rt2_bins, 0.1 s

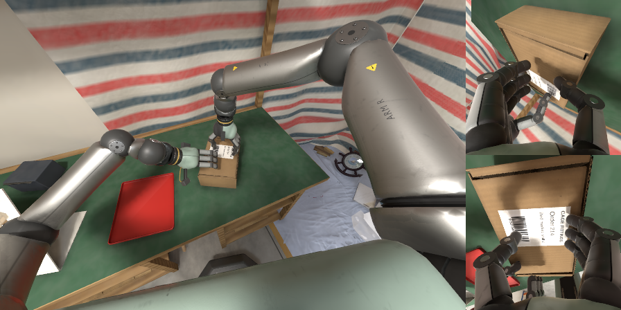R 597 -57 841, 1 5 -100, -29 -96 -5, 69, tips 0 -44 145, 23 42 147, 0 42 147, -23 43 147. L 523 16 847, 26 -66 -70, 38 74 -55, 36, tips 0 26 144, 23 -28 147, 0 -28 147, -23 -28 147. Base. Head -10 50. Camera 130 -12 1351, 63 -11 -77, -17 -99 0

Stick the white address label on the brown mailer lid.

0 128 129 126 128 128 128 114 128 128 128 128 128 128 128 128 128 128 128 128 128 128 128 128 128 128 165 128 129 128 128 128 128 128 128 128 128 128 128 128 128 128 128 128
